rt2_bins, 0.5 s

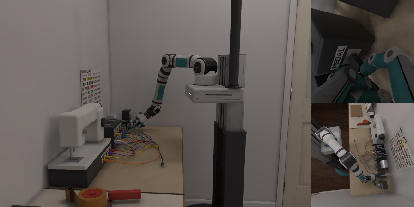R 545 -442 37, 77 3 -63, -54 55 -64, 23, tips 0 25 113, 9 -3 129, -15 -19 79, -7 7 130, -27 -9 146. Base. Camera 384 1657 561, -1 -99 -15, -100 1 0

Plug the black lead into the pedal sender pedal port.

0 125 128 128 128 128 128 215 128 128 128 132 126 131 128 128 127 123 131 131 128 128 128 128 128 128
